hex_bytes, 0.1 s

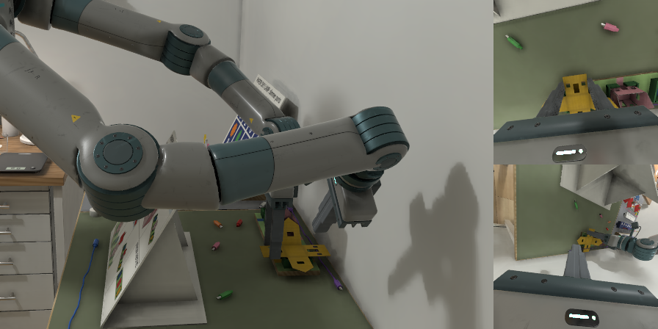R 146 391 949, -15 76 64, -18 -65 74, 0. L 85 565 1227, 0 100 0, -14 0 99, 57. Base. Camera 1412, 1 29 96, 100 -5 0

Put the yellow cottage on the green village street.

800800800800800800FFF7FA802806800800800948800800800
